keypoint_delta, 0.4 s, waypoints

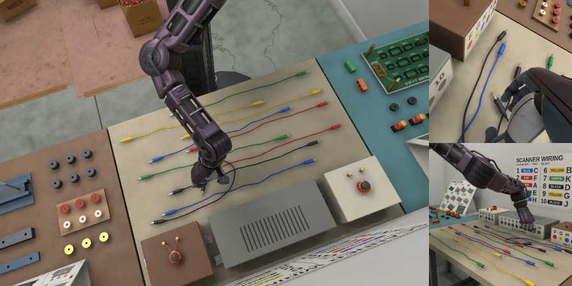R -53 895 207, 37 92 -13, -92 34 -19, 26, tips 13 10 93, 14 59 92, 5 37 62, -8 34 55, -18 33 50. Base. Camera 965, -5 93 36, 100 5 0

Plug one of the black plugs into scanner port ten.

R510502511455520482467504500t500508498i501498500m500500499r500500499l500500500 B500500500
